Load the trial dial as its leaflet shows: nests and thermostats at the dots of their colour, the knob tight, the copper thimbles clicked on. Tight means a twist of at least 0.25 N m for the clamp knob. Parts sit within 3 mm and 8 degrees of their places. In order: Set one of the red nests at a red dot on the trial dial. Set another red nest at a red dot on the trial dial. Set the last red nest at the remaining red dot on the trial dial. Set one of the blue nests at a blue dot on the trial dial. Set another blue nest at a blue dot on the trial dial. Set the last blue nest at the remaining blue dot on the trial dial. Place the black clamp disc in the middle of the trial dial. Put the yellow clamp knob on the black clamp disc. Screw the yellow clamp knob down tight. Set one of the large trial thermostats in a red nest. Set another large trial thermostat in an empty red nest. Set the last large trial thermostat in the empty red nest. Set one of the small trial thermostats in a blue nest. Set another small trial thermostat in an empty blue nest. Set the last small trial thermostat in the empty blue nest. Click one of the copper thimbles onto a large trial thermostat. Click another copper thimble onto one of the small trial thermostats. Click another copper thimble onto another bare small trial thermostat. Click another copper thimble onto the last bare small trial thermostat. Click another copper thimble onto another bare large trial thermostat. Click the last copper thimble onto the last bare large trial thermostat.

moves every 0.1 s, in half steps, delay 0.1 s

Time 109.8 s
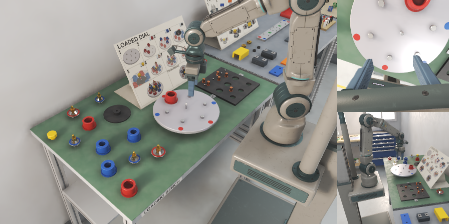C541 R526681487500600500520500598068e604583470

B474498578
B473498582
B473498583
B472498586
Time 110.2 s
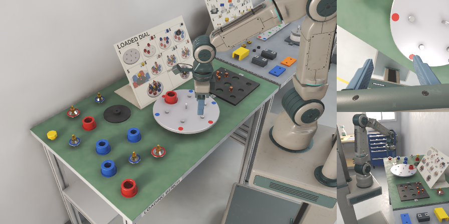C541 R532681459500600500498500600068e612583459

B472498585
B472498584
B473498581
B475498577
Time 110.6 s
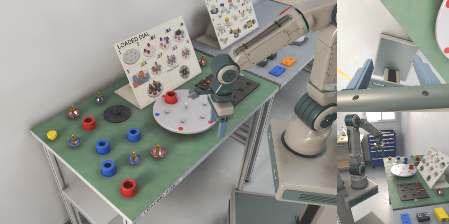C541 R546681431500600500474500597068e623583450

B477498571
B479498563
B481499555
B484499546
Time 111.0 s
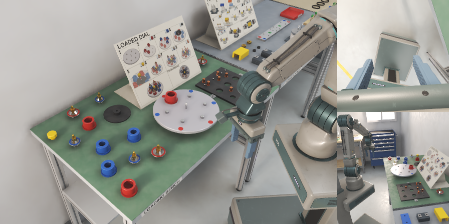C541 R562681411500600500455500590068e633583445

R499500502 B488499537
B491499528
B494499517
R497500503 B498499508
